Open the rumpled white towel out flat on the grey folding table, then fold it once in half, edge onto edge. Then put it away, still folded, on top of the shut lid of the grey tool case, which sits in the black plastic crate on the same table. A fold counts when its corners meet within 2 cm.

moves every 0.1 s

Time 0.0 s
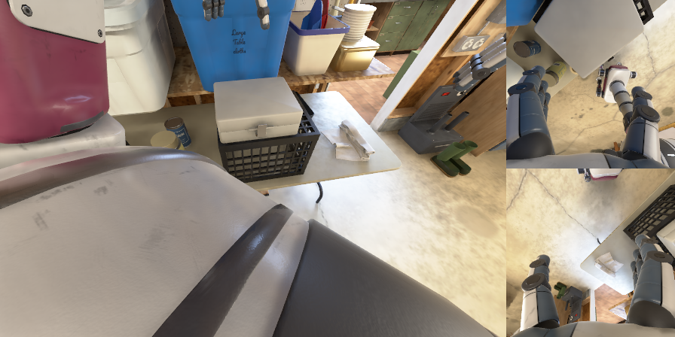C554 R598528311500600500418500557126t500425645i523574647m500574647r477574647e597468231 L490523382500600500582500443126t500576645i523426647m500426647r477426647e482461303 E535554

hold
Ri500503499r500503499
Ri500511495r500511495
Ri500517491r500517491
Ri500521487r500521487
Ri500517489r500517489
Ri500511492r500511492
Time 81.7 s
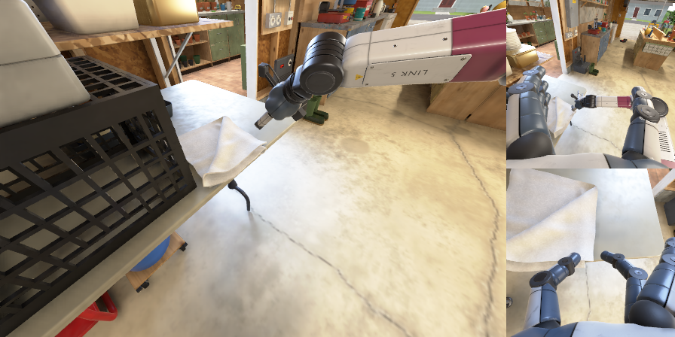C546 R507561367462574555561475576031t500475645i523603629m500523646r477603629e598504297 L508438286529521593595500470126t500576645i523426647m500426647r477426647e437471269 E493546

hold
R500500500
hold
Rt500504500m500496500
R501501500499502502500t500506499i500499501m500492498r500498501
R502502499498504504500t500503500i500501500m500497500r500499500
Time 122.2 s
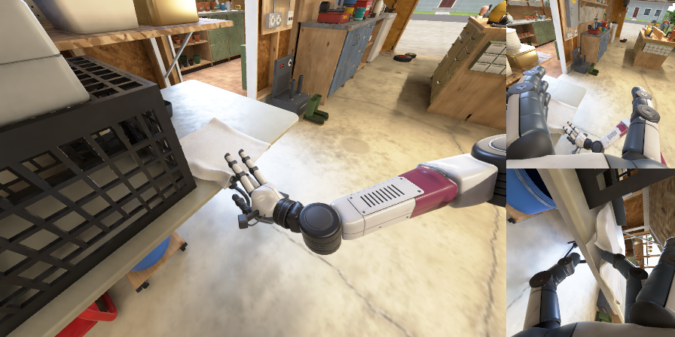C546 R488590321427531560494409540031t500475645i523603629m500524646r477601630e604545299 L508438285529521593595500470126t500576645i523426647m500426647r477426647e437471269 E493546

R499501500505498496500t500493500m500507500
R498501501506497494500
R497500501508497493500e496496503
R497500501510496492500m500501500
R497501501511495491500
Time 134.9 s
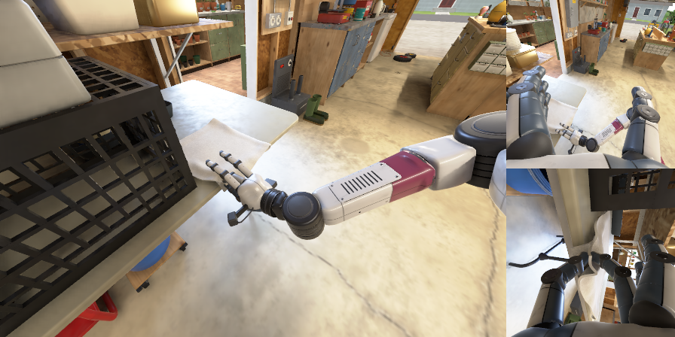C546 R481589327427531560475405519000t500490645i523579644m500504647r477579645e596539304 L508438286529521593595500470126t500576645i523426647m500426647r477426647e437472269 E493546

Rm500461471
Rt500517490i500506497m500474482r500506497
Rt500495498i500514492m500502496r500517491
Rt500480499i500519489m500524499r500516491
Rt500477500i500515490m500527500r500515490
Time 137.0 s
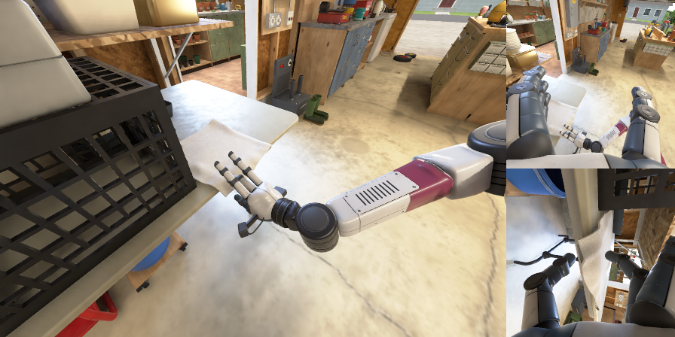C546 R487591322427531560475405519046t500467645i523603629m500530646r477602630e601540301 L508438286529521593595500470126t500576645i523426647m500426647r477426647e437472269 E493546

R503502498
R501501499
hold
hold
R494503498
R488505497
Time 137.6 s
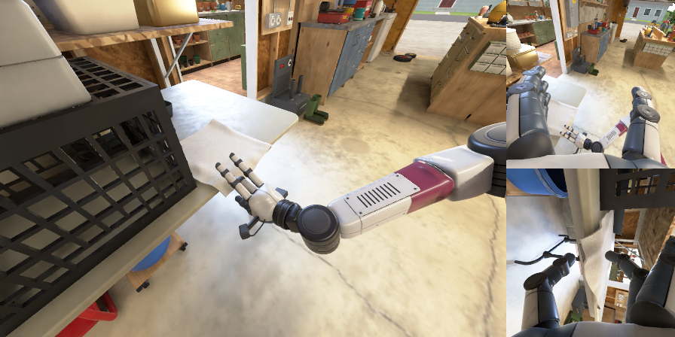C546 R487592321427531560475405519046t500467645i523603629m500530646r477602630e601541301 L508438286529521593595500470126t500576645i523426647m500426647r477426647e437472269 E493546

R483506498e483510508
R481505500
R481502504
R484497508
R490492507
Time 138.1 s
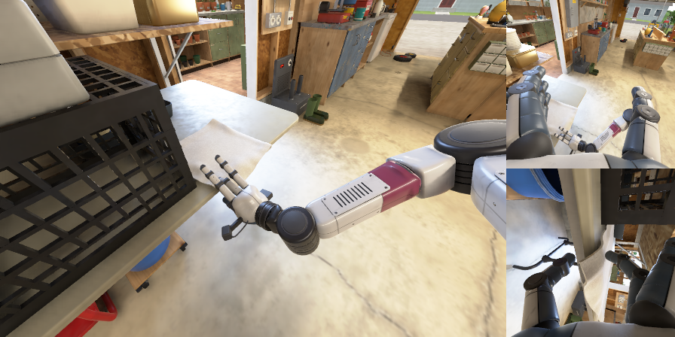C546 R478593322427531560475405519046t500467645i523603629m500530646r477602630e591543305 L508438285529521593595500470126t500576645i523426647m500426647r477426647e437471269 E493546

R495488504
R497486503
R498485502
R500486503
R501487505
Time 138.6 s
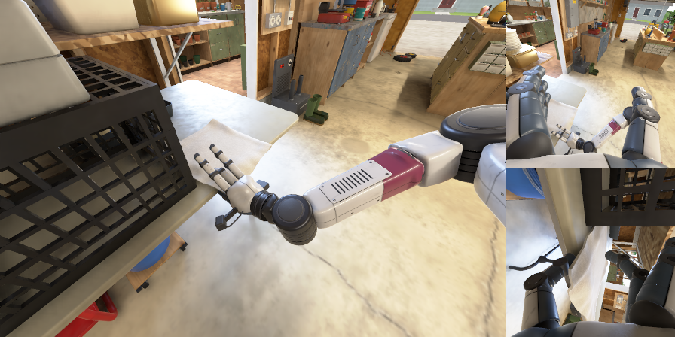C546 R476586324427531560475405519046t500467645i523603629m500530646r477602630e590537306 L508438285529521593595500470126t500576645i523426647m500426647r477426647e437471269 E493546

R502489507
R503490508
R504491510
R504493511
R505494513e509497496
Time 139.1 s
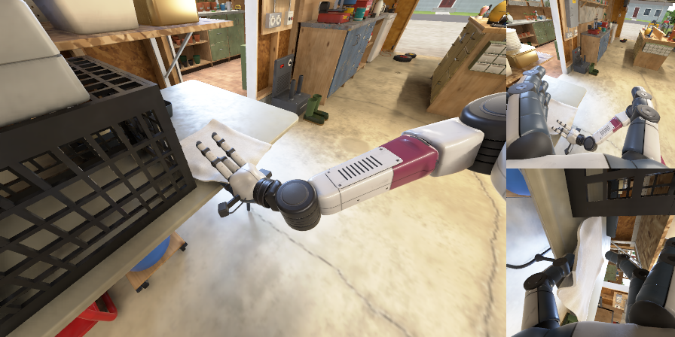C546 R478580329427531560475405519046t500467645i523603629m500530646r477602630e593532305 L508438285529521593595500470126t500576645i523426647m500426647r477426647e437471269 E493546

R506496513
R508497513
R508498513
R508499511
R507500509
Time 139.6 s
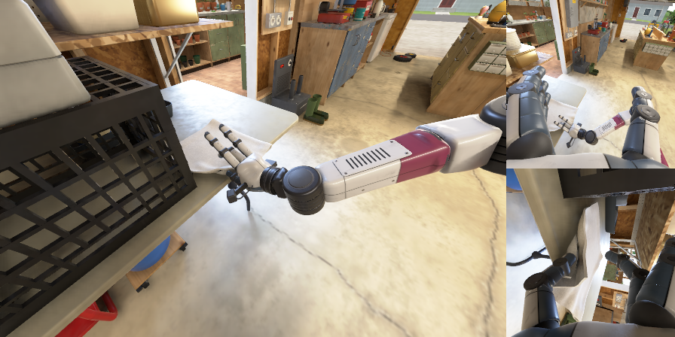C546 R481579335427531560475405519046t500467644i523603629m500530646r477602630e598531303 L508438286529521593595500470126t500576645i523426647m500426647r477426647e437472269 E493546

R504500506
Rt500501501
hold
hold
hold
R497499495
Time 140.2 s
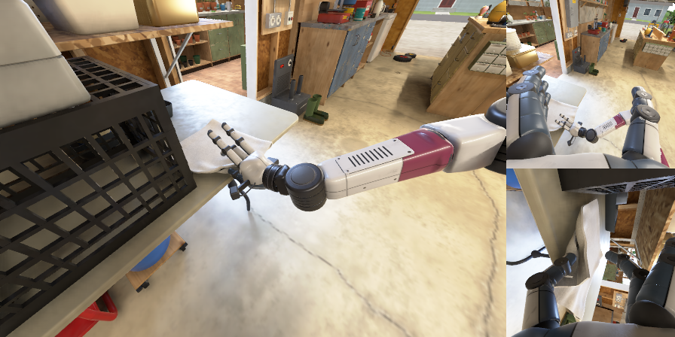C546 R482579337427531560475405519045t500468645i523603629m500530646r477602630e599531303 L508438286529521593595500470126t500576645i523426647m500426647r477426647e437472269 E493546

R494499490
R492499488
R492499488
R491500487
R492501487
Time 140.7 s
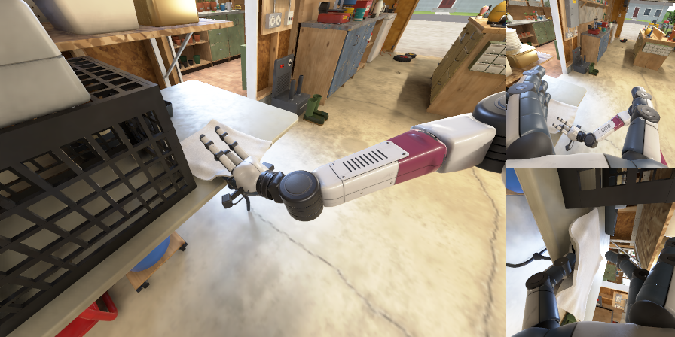C546 R478579331427531560475405519045t500468645i523603629m500530646r477602630e594531304 L508438286529521593595500470126t500576645i523426647m500426647r477426647e437472269 E493546

R493501489
R494501491
R496500494
hold
R500500500
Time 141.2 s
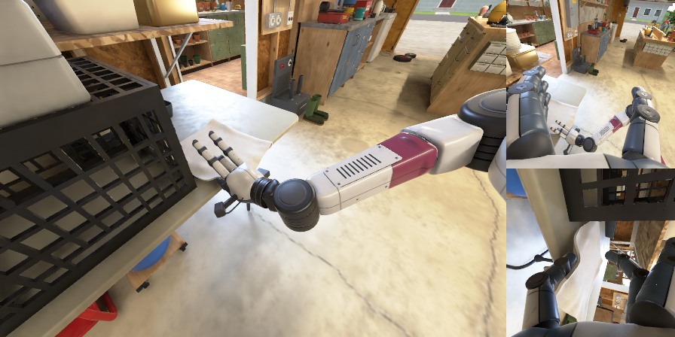C546 R476579327427531560475405519045t500468645i523603629m500530646r477602630e591531306 L508438286529521593595500470126t500576645i523426647m500426647r477426647e437472269 E493546

hold
hold
hold
hold
hold
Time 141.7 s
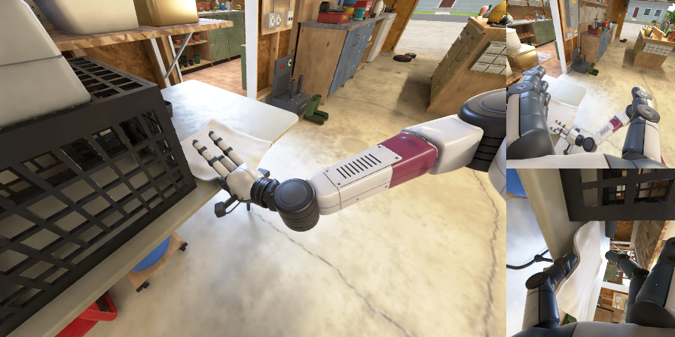C546 R476579327427531560475405519045t500468645i523603629m500530646r477602630e591531306 L508438286529521593595500470126t500576645i523426647m500426647r477426647e437472269 E493546

hold
hold
hold
R502503501495502504500t500505499m500496500
R504505502490504508500t500506499m500495500
R505506503488505510500
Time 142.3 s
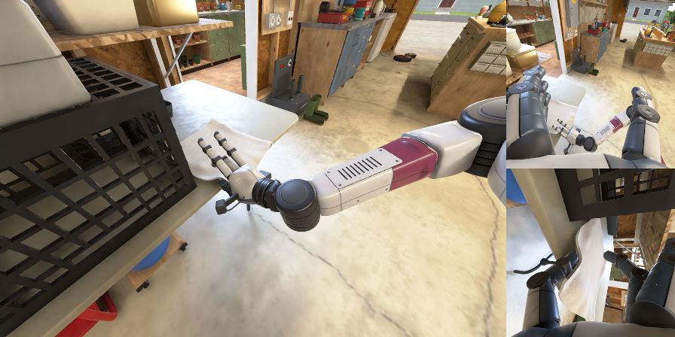C546 R477580328427531560483406529038t500472645i523603629m500527646r477602630e593534305 L508438286529521593595500470126t500576645i523426647m500426647r477426647e437472269 E493546

R505505503488505510500t500505500m500495500
R504504502488505510500t500504500m500495500e509519495
R503505502488505510500t500504500e508519495
R503506502488505511500t500504500m500495500
R503505501488505511500t500504500m500495500
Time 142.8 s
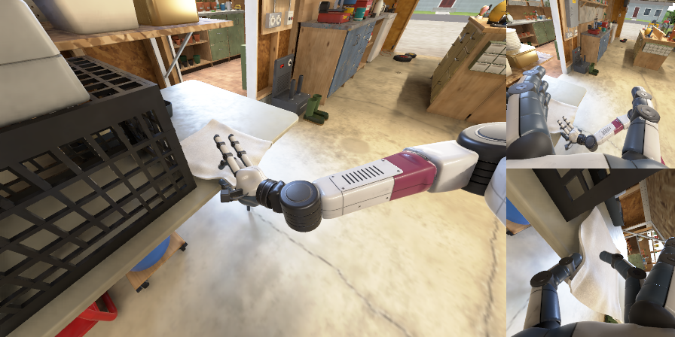C546 R479583329426531560504414550026t500477645i523603629m500521646r477602630e598543302 L508438285529521593595500470126t500576645i523426647m500426647r477426647e437471269 E493546

R503504501489505510500t500504500
R502504501489505509500t500504500m500495500
R501504499493503506500t500504500m500495500
R500503498t500504500
R499502498t500504500m500495500
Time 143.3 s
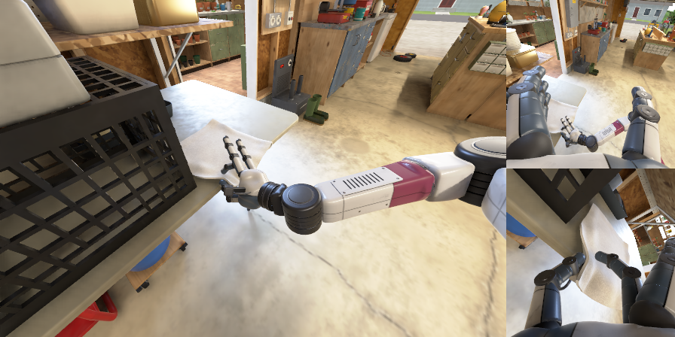C546 R480585329426531560516422560014t500483645i523603629m500514646r477602630e600548301 L508438286529521593595500470126t500576645i523426647m500426647r477426647e437471269 E493546

R499502498t500504500m500495500
R499503498t500504500m500495500
Rt500504500m500495500
R500501499t500504500m500495500
Rt500504500m500495500
Rt500505500m500494500
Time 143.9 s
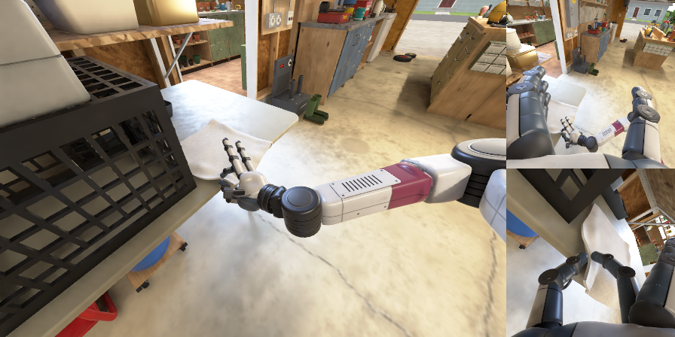C546 R479586328426531560516422560003t500487646i523603629m500508648r477602630e599549301 L508438286529521593595500470126t500576645i523426647m500426647r477426647e437471269 E493546

hold
Rt500504499m500492499
Rt500512495i500498501m500482491r500499500
Rt500522489i500495504m500468480r500497503
R500501500502499498500t500530482i500494505m500458468r500494505
R500501501504498496500t500530483i500494505m500459469r500494505
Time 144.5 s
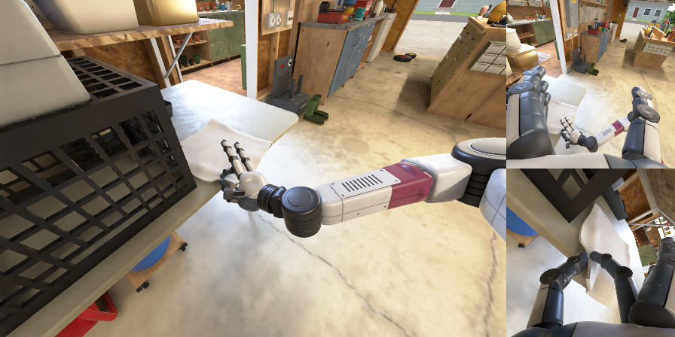C546 R479586328426531560514420559000t500488646i523598633m500506648r477597634e599549301 L508438286529521593595500470126t500576645i523426647m500426647r477426647e437471269 E493546

R500501501505497494500i500494505r500493505
R500501501506497492500i500494505r500494504
R501501501507496491500i500493504r500496503
R501501501509495490500i500493504r500495503
R501501501510494489500i500495503r500495503
